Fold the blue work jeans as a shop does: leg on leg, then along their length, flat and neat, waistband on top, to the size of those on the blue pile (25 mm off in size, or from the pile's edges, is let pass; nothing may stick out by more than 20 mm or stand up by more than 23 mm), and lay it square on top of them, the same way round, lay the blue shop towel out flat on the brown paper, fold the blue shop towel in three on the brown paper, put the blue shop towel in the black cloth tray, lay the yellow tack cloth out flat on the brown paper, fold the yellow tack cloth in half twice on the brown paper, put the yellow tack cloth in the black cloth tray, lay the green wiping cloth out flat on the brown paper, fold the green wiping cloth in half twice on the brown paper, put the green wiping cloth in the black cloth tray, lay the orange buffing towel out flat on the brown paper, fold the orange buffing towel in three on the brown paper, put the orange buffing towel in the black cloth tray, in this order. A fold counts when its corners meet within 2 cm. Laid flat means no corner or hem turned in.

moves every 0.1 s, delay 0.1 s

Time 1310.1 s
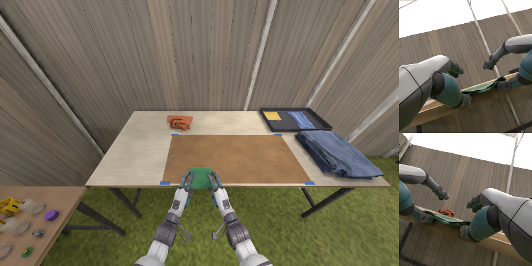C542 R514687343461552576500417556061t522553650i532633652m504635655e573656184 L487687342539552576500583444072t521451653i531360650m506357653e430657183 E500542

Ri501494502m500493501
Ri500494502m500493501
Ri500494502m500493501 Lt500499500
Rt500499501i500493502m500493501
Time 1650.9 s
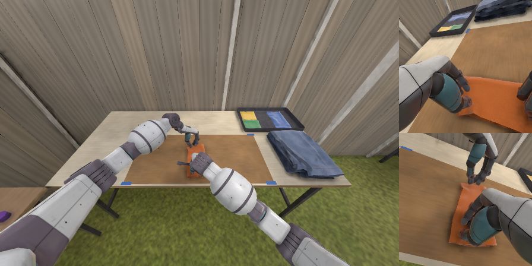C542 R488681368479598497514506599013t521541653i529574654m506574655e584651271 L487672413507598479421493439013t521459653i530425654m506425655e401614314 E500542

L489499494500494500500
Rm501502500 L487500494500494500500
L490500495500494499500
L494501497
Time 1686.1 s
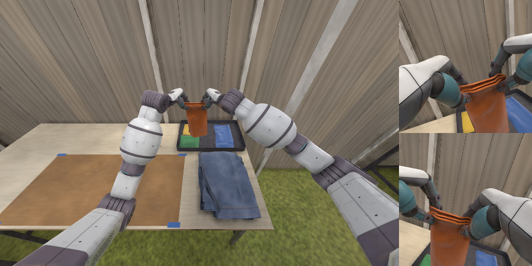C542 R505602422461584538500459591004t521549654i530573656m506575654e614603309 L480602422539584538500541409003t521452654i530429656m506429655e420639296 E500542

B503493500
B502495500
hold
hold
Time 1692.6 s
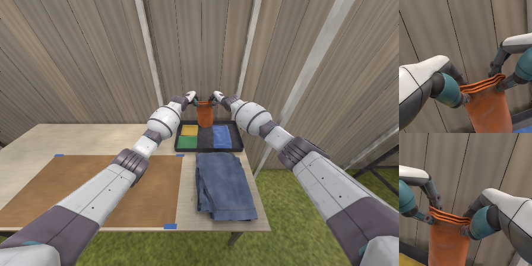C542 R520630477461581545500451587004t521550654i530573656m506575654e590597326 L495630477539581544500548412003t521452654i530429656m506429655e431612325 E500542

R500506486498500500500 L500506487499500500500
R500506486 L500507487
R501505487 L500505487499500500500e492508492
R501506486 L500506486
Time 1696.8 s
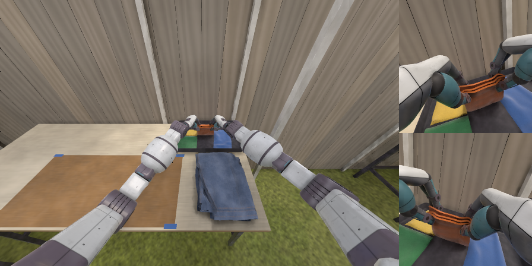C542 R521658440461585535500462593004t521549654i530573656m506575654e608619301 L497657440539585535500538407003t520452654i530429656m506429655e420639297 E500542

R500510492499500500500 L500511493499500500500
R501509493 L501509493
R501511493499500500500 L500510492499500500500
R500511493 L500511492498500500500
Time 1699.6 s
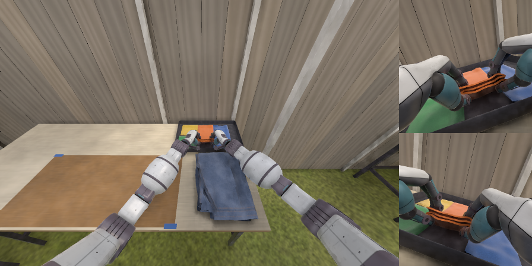C542 R521677426461583539500458591012t521544653i530575655m506578654e606634285 L497676425539584539500542409011t521456653i530426655m506424654e421650280 E500542

Lt500508500i500494500m500496500
Rt500497500i500501500 Lt500502500i500498500m500499500
Rt500501500 Li500501500
Li500501500
Lt500499500
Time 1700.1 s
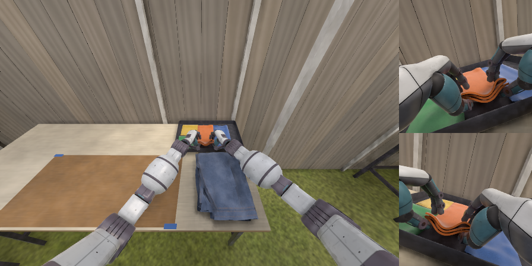C542 R521677426461583539500458591027t521535653i530581655m506581654e606634285 L497676425539584539500542409027t521466653i530419654m506418654e421650280 E500542

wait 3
R504500499 L496499499
R507500498 L493499498
R508499498 L492499498
R507499498 L493499498
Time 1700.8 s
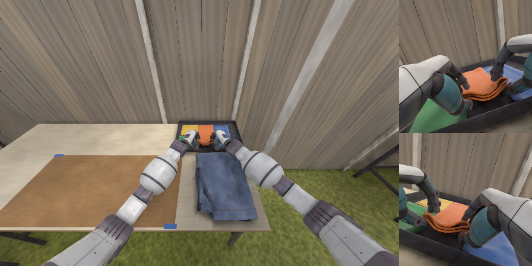C542 R523677425461584539500458591026t521535653i530581655m506581654e607633284 L495676425539584539500542409027t521466653i530419654m506419654e419650279 E500542

R507499498 L492499499
R507499498 L492500499
R508499499 L492499499
R508499499 L493499498
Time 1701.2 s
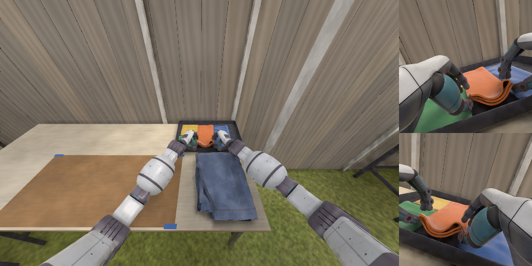C542 R526676424461583539500458591026t521535653i530581655m506581654e610632283 L492676424539584539500542409027t521466653i530419654m506419654e416649279 E500542

R508499499 L493499498
R508499499 L493499498
R507499499 L492499499
R507499499e508494500 L492500499
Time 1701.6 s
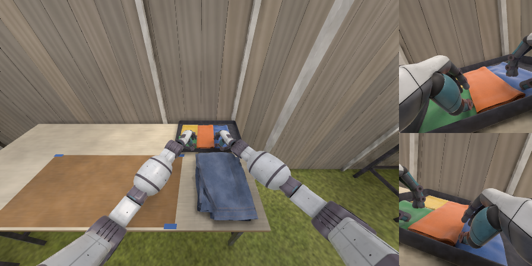C542 R530676424461583539500458591026t521535653i530581655m506581654e613631282 L489675424539583539500542409027t521465653i530419654m506419654e413649278 E500542

R507499499 L493499499e490497500
R507498499 L494499499
R505499499 L495499499
hold
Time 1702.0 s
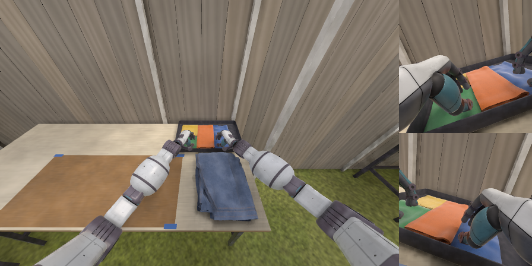C542 R533675423461584539500458591026t521535653i530581655m506581654e616629282 L486675423539584539500542409027t521465653i530419654m506419654e410648277 E500542

R500500500
hold
hold
hold
R502489500 L498489500
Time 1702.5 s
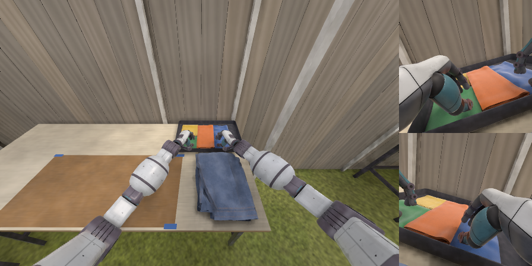C542 R533675423461584539500458591026t521535653i530581655m506581654e616629282 L485675423539584539500542409027t521465653i530419654m506419654e409648277 E500542

R504479501499500500500 L496478500499500500500
R505473501498500500500 L495473500498500500500
R505476500 L495476498
R504476500497499500500 L495477499497500500500
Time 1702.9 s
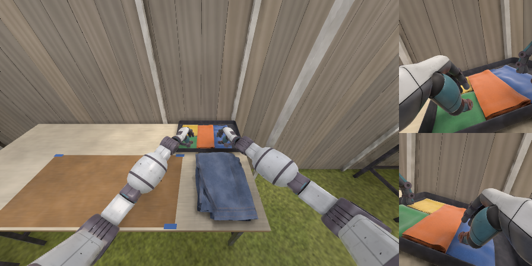C542 R535668423461584538500459591026t521535653i530581655m506582655e620625283 L484667423539584538500541409026t521465653i530419654m506419654e407646279 E500542

R504475500496500500500 L496475500497500500500
R504473501497500500500 L496474501497500500500
R504476499497499500500e513480508 L496476500496500500500
R505474499497500500500 L496475500496501500500
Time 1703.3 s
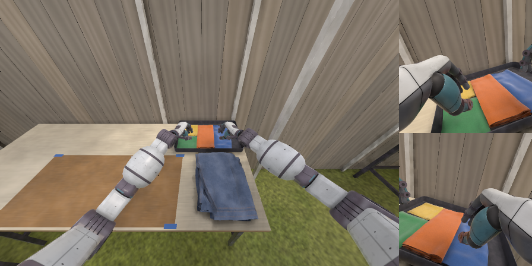C542 R536657423461585535500463593026t521535653i530581655m506582655e625618286 L482656423539585535500537407026t521465653i530419654m506419654e403643282 E500542

R505473500496500500500 L496474500497501500500
R504475500496500500500 L495475500497500500500e491488512
R503476500497500500500 L496476500497500500500
R502485500 L497485500498500500500
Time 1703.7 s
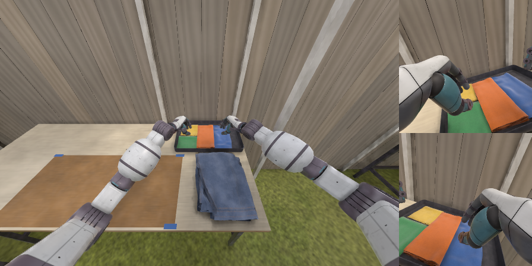C542 R538646423461587530500467595026t521535653i530581655m506582655e629610289 L480645422539587530500533405026t521465653i530419654m506419654e400639287 E500542

hold
hold
hold
hold
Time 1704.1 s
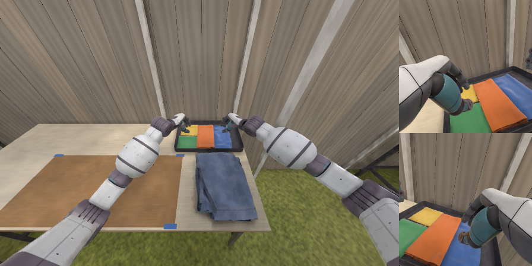C542 R539642422461588529500469595026t521535653i530581655m506582655e630608290 L480642422539587528500531405026t521465653i530419654m506419654e399637288 E500542

L500500500
R499496496t500497500i500503500m500503500 L499496496t500504500i500496500m500496500
R499490488502500500500t500493500i500507500m500506500 L497490488502500500500t500507500i500493500m500493500
R498485482503500500500t500490500i500510500m500509500 L494485482503500500500t500510500i500490500m500490500
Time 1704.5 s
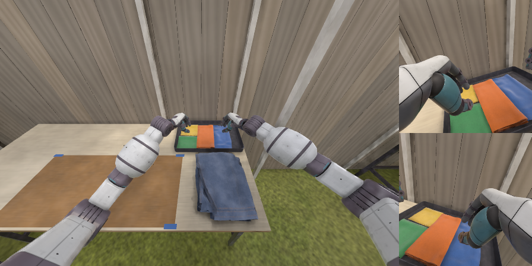C542 R539641422461588529500469595027t521535653i530581655m506582654e630608289 L479641421539587528500531405028t521466653i530418654m506418654e398637288 E500542

R497484479503500500500t501489500i500511500m500511500e511497489 L493484480503500500500t500511500i500489500m500489500
R497483480503499500500t501488500i500511500m500511500 L493483481503500500500t500512500i500489500m500489500
R497485481502499500500t500488500i500511500m500512500 L494484481503500500500t500512500i500489500m500489500
R497486482502500500500t500488500i500511500m500511500 L494486481502500500500t500512500i500489500m500489500
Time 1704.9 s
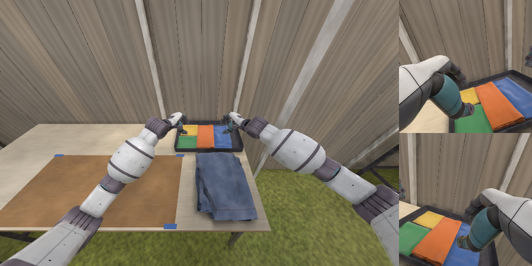C542 R538634414461586533500464593052t521522653i530594655m506594655e635607285 L477634414539586533500536407053t521478653i530405654m506405654e394638283 E500542

R497485482503500500500t500489500i500511500m500511500 L493485482502500500500t500512500i500489500m500489500
R497485481503500500500t500489500i500511500m500511500 L493485481503501500500t500512500i500489500m500488500
R497486479503500500500t500488500i500511500m500511500 L494486480503501500500t500511500i500489500m500488500
R496487478503500500500t500488500i500511500m500511500 L493488479503500500500t500511500i500489500m500489500
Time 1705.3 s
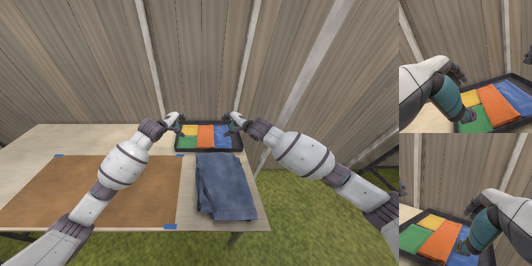C542 R536628406461585537500460592080t521508654i530608655m506608655e638607279 L474627405539584537500540408081t521493653i530391655m506391654e388639276 E500542

R495491477503500500500t500488500i500511500m500511500 L493490477503500500500t500511500i500489500m500489500
R495493478503499501500t500490500i500509500m500511500 L493492477503500500500t500511499i499490500m500489500
R495493477503499500500t500490498i500509499m500511500 L493492477503500500500t500510498i500490499m500489500e485499481
R495492477503500500500i500507499m500508500 L493493477503500500500i500494499
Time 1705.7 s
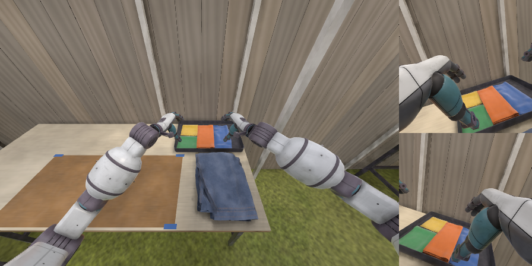C542 R534623396461582541500456590109t521493654i530622655m506622655e641608273 L470622396539582541500544410110t521507653i530377655m506377655e383639268 E500542

R494492477503500500500t500496499e506500488 L492493477503500500500
R494493477503500500500 L493493477503501500500
R495492476503500500500 L493492477503501500500
R495493476503500500500 L493493476503500500500
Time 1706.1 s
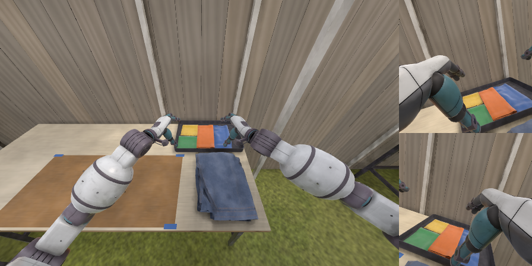C542 R532619386461580545500451587119t521487652i530630654m506630655e643609268 L467619386539580545500549413119t521513652i530370654m506370655e377639259 E500542

R495492477503500500500 L493492476503500500500
R496495482502500500500 L495494482502500500500
R498498492 L498498492501500500500
hold
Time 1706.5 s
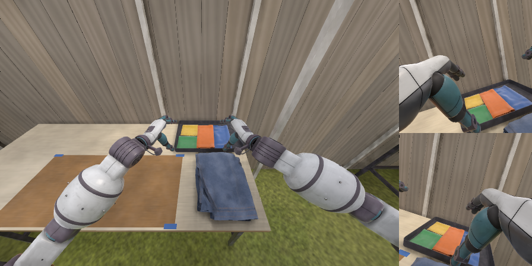C542 R530616377461578549500447585119t521486652i530629654m506630655e645611262 L464615376539578549500553415119t521514652i530370654m506370655e373639250 E500542

hold
R500500501
hold
L500499499
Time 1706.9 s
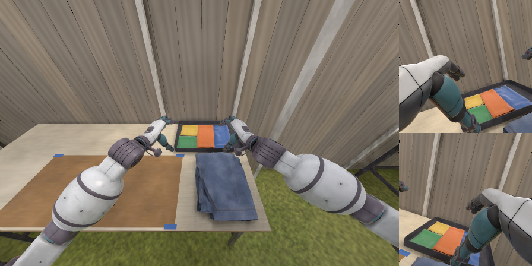C542 R530616376461578549500447585119t521486652i530629654m506630655e645611262 L464616376539578549500553415119t521514652i530370654m506370655e373639249 E500542

R500500499
R500500500
R500500500
hold
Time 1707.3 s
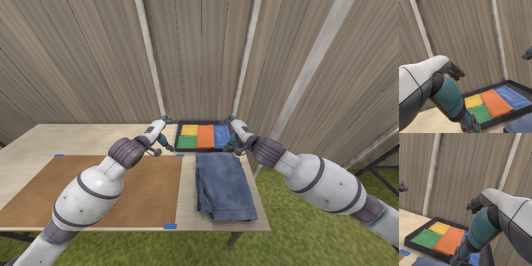C542 R530616376461578549500447585119t521486652i530629654m506630655e645611262 L464615376539578549500553415119t521514652i530370654m506370655e373639250 E500542

hold
hold
hold
hold
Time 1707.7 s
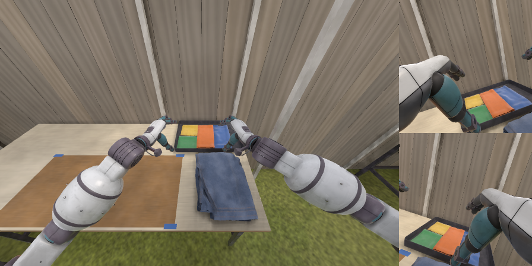C542 R530616376461578549500447585119t521486652i530629654m506630655e645611262 L464615376539578549500553415119t521514652i530370654m506370655e373639250 E500542

hold
hold
hold
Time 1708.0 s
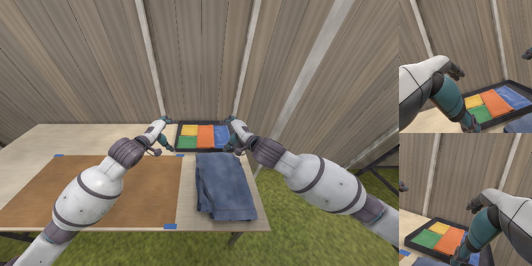C542 R530616376461578549500447585119t521486652i530629654m506630655e645611262 L464615376539578549500553415119t521514652i530370654m506370655e373639250 E500542

hold
hold
hold
hold
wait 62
done
